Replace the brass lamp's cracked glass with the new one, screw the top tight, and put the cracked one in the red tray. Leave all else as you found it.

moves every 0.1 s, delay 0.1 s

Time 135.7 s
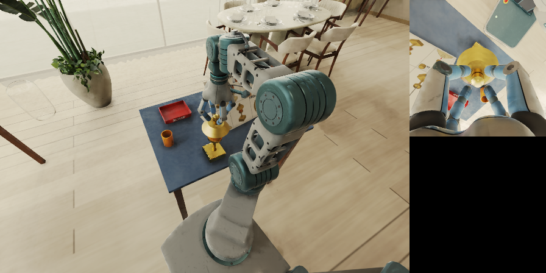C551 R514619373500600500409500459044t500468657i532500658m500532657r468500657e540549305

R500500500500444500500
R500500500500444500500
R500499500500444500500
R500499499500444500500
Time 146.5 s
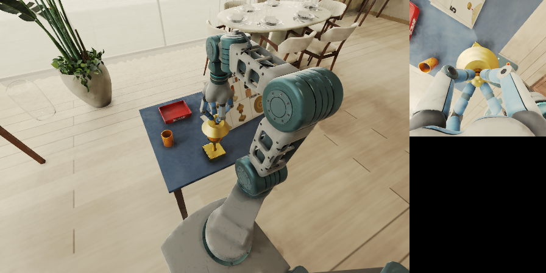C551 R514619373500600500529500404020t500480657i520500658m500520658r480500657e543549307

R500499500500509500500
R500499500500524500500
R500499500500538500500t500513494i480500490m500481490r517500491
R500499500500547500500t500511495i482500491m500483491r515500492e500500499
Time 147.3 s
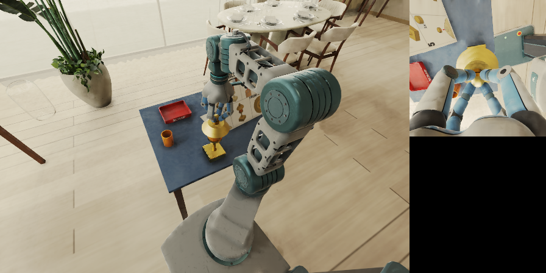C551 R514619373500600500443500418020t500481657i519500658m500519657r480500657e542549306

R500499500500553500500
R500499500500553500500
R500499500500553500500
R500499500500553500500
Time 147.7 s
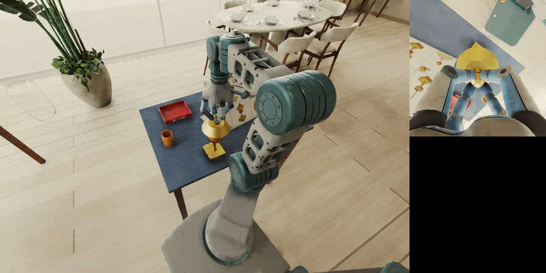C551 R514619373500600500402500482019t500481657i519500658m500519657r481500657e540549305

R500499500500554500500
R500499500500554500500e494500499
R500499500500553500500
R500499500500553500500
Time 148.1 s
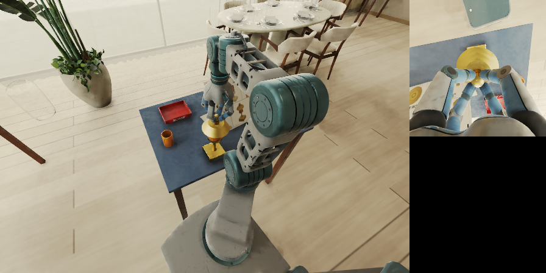C551 R514620373500600500418500558019t500481657i519500658m500519657r481500657e537549304

R500499500500553500500
R500499500500553500500
R500499500500553500500
R500499500500554500500
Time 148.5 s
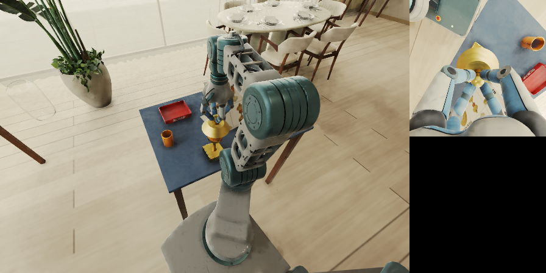C551 R514620373500600500483500598019t500481657i519500658m500519657r481500657e532550303

R500499500500554500500
R500499500500553500500
R500499500500553500500e489501499
R500499500500553500500
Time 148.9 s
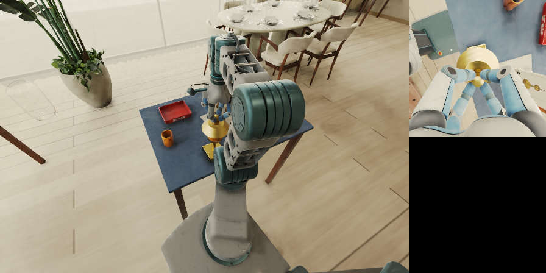C551 R514620373500600500558500582019t500481657i519500658m500519657r481500657e526550301

R500499500500553500500
R500499500500553500500
R500499500500553500500
R500499500500553500500
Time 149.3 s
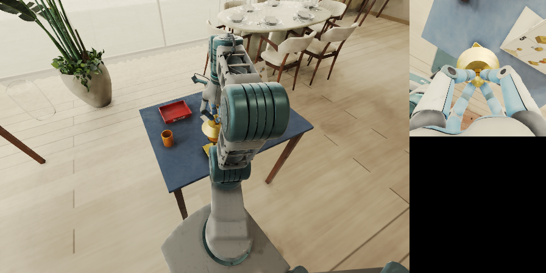C551 R514620373500600500599500517019t500481657i519500658m500519657r481500657e521550301

R500499500500554500500
R500499500500554500500e488500500
R500499500500550500500
R500499500500531500500
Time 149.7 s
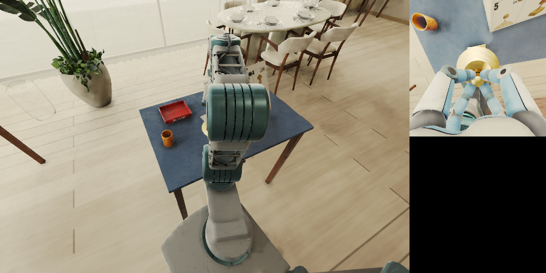C551 R514620373500600500581500442019t500481657i519500658m500519657r481500657e514550300

hold
R500499500500501500500
hold
Rt500509496i485500492m500485492r513500493
Rt500503499i495500498m500495498r505500498
R500499500500498500500t500499500i501500500m500501500r499500500
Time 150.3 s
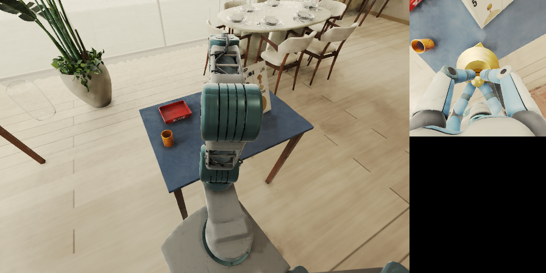C551 R514620373500600500562500422019t500481657i519500658m500519657r480500657e512550300

R500499500500494500500t500497500i503500500m500503500r497500500
R500500500500487500500t500495500i505500500m500505500r495500500
R500500500500470500500t500489500i512500499m500511499r488500500
R500500500500454500500t500491500i510500500r491500500
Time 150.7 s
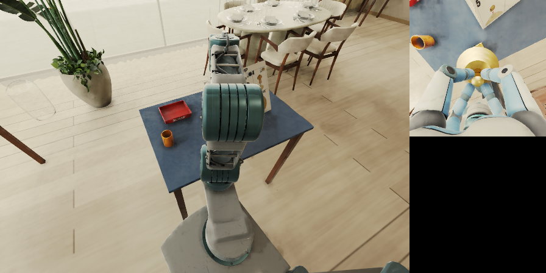C551 R514619373500600500570500428026t500477657i522500658m500523658r477500657e513550300

R500500500500446500500i506500500m500506500
R500500500500444500500r499500500e518500501
R500500500500444500500
R501500500500444500500
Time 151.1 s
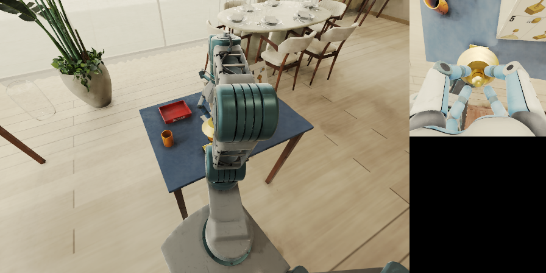C551 R514619373500600500600500494044t500468657i531500658m500532657r469500657e519550301

R500500500500444500500
R500500500500444500500
R500500500500444500500
R500500500499444500500e517499504
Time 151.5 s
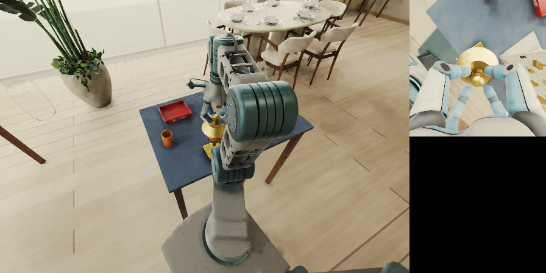C551 R514619373500600500572500569044t500468657i531500658m500532658r469500657e525550301

R500500500499444500500
R501500500500444500500
R500500500500444500500
R500500500500444500500
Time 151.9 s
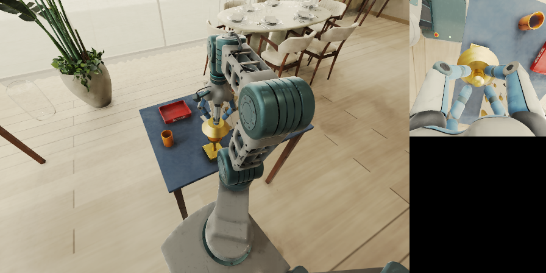C551 R514619373500600500497500600044t500468657i531500658m500532658r469500657e532550303

R500500500500444500500
R500500500500444500500
R500499500500444500500
R500500500500444500500
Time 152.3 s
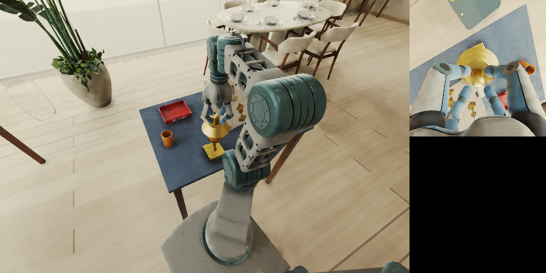C551 R514619373500600500424500566044t500468657i531500658m500532658r469500657e536549304

R500500500500444500500
R500500500500444500500
R500500500500444500500
R500500500500444500500
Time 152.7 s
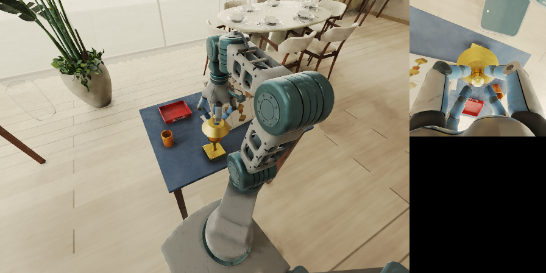C551 R514619373500600500401500489044t500468657i531500658m500532658r469500657e539549305

R500499500500444500500
R500500500500444500500
R500500500500444500500
R500500500500444500500
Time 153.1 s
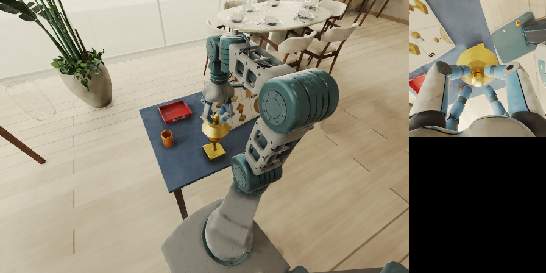C551 R514619373500600500441500419044t500468657i531500658m500532658r469500657e542549306

R500500499500444500500
R500500499500448500500
R500500500501467500500
hold
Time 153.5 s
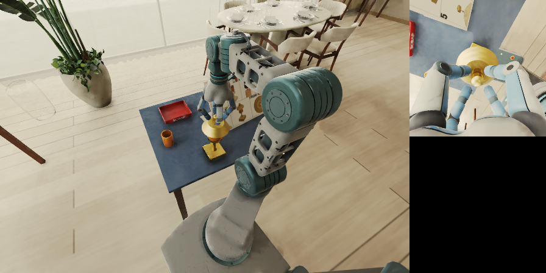C551 R514619373500600500518499402044t500468657i531500658m500532658r469500657e543549307

R500500500500498500500
hold
hold
hold
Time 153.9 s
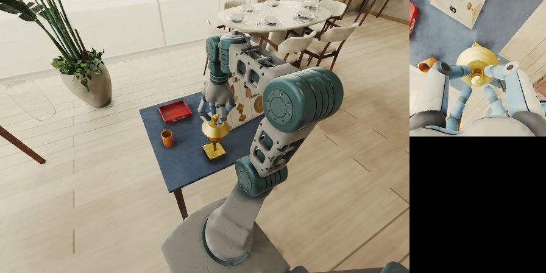C551 R514619373500600500529500404044t500468657i531500658m500532658r469500657e544549307

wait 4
Rt500512500i487500500m500488500r511500500
hold
Rt500512500i487500500m500487500r511500501
Rm500494500r510500500
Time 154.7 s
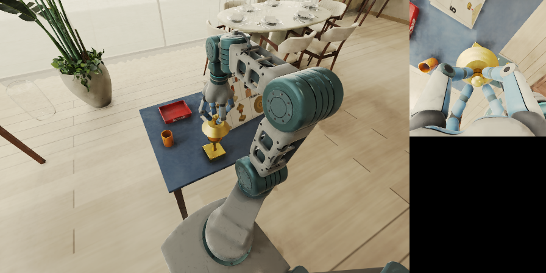C551 R514619373500600500529500404028t500477658i523500658m500524658r476500657e543549307

Rt500501499i497500498m500498499r501500499
Rt500508495i486500492m500487493r511500493
Rt500515492i476500486m500477487r521500487
Rt500518491i473500484m500474485r525500485
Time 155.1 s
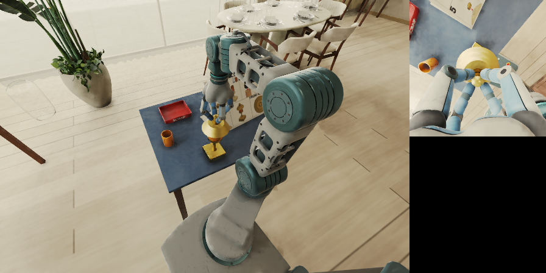C551 R514619373500600500529500404022t500480658i520500658m500520658r479500658e543549307

R499500500500502501500t500517491i474500485r524500486
R500499500500505501500t500513494i478500489m500480489r519500490
R500499500500515500500
R499499500500531500500
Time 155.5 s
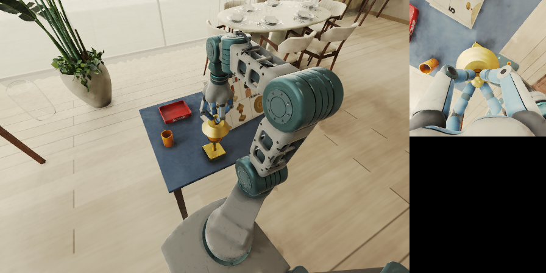C551 R514620373500600500525500403019t500481657i519500657m500519657r480500657e543549307

R499500500500543500500t500514493i477500487m500478488r521500489
R500500500500550500500t500516492i474500485m500475486r523500487e500500499
R499499500500553500500t500518490i472500482m500473483r526500484
R500499500500553500500t500519490i470500482m500472483r527500484
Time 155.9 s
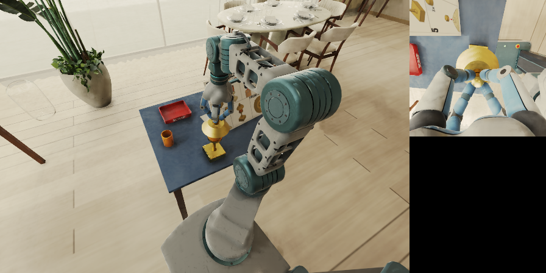C551 R514620373500600500469500405019t500481657i519500658m500519657r480500657e543549307

R499499500500553500500
R499499500500554500500i471500482
R500499500500554500500
R500499500500553500500
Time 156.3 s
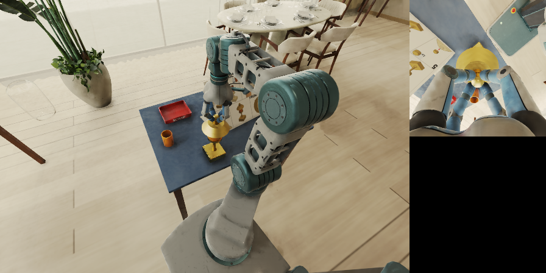C551 R514620373500600500411500455019t500481657i519500657m500519657r481500657e541549306

R500499500500553500500
R500499500500553500500
R500499500500553500500
R500499500500554500500e494500498
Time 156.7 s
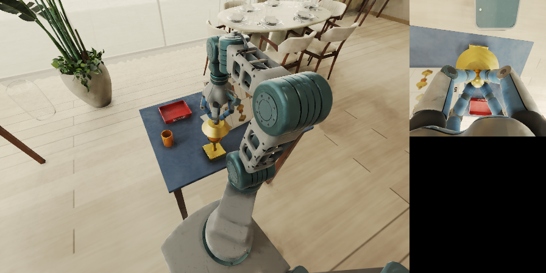C551 R514620373500600500405500531019t500481657i519500657m500519657r481500657e538549304

R500499500500554500500
R500499500500553500500
R500499500500553500500
R500499500500553500500
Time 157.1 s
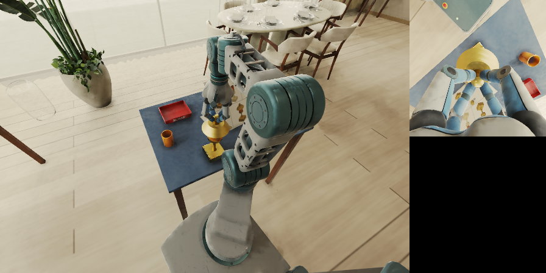C551 R514620373500600500455500589019t500481657i519500657m500519657r481500657e534550303

R500499500500553500500
R500499500500553500500
R500499500500554500500
R500499500500554500500e489501499
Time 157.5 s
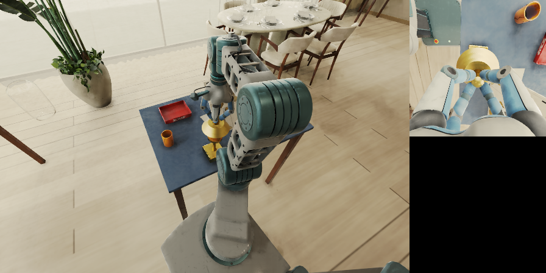C551 R514620373500600500531500595019t500481657i519500657m500519657r481500657e529550302

R500499500500553500500
R500499500500553500500
R500499500500553500500
R500499500500553500500
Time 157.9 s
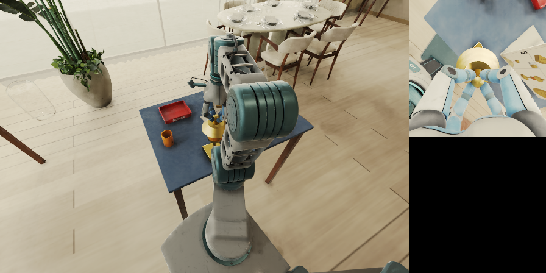C551 R514620373500600500589500545019t500481657i519500657m500519657r481500657e524550301

R500499500500553500500
R500499500500553500500
R500499500500553500500e487500500
R500499500500554500500
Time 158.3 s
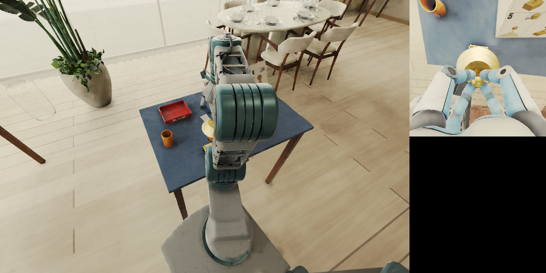C551 R514620373500600500595500469019t500481657i519500657m500519657r481500657e517550300

R500499500500542500500
R499499500500521500500
hold
hold
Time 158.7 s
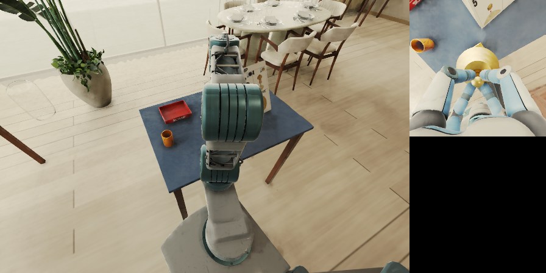C551 R514620373500600500562500422019t500481657i519500657m500519657r481500657e512550300

Rt500516492i474500485m500475485r524500486
Rt500508496i486500493m500487493r513500494
R500499500500498500500t500501500i499500500m500499500r501500500
R500499500500496500500t500498500i502500500m500502500r498500500
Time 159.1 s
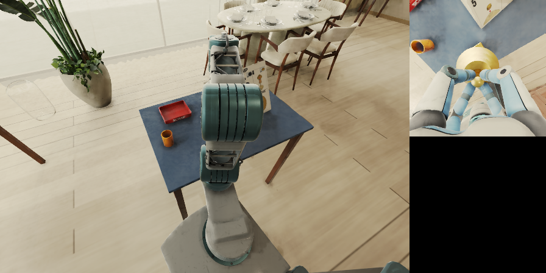C551 R514620373500600500562500422020t500481657i519500658m500520657r480500657e512550300

R500500500500492500500t500496500i504500500m500504500r496500500
R500500500500479500500t500490499i511500499m500510499r490500499
R500500500500461500500t500489500i513500499m500511499r489500500
R500500499500448500500t500493500i508500499m500508500r493500500e517500501
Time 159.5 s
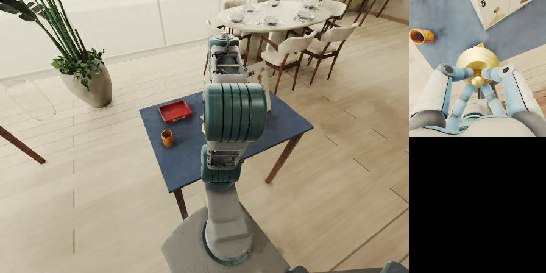C551 R514620373500600500578500438034t500473657i527500658m500527657r473500657e513550300

R500500499500444500500i503500500m500503501
R500500500500444500500
R500500500499444500500
R500500500499444500500
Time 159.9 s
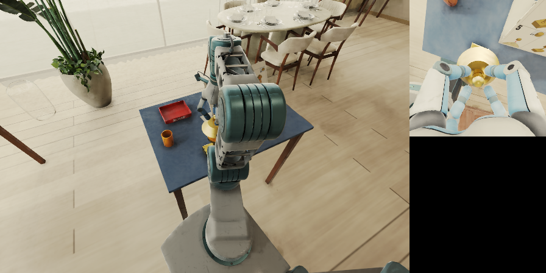C551 R514620373500600500599500515044t500469657i532500657m500532658r469500657e520550300

R500500500500444500500
R500500500500444500500e518499503
R500500500500444500500
R501500501500444501500
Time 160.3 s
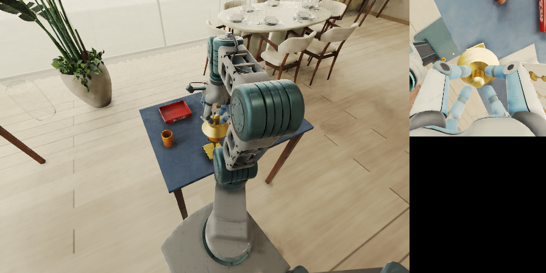C551 R514620373501600500556500583044t500469657i532500657m500532658r469500657e527550302

R500500500500444501500
R500500500500444500500
R500500500500444500500
R500500500500444500500
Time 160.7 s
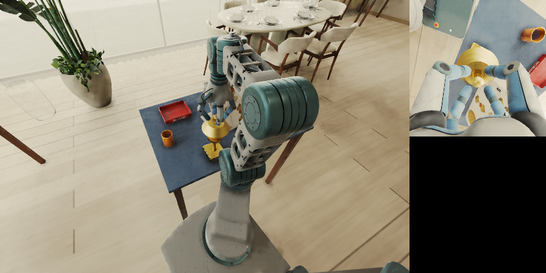C551 R514620373500600500477500597044t500469657i532500657m500532658r469500657e532550303

R500500500500444500500
R500500500500444500500
R500499500500444500500
R500500500500444500500
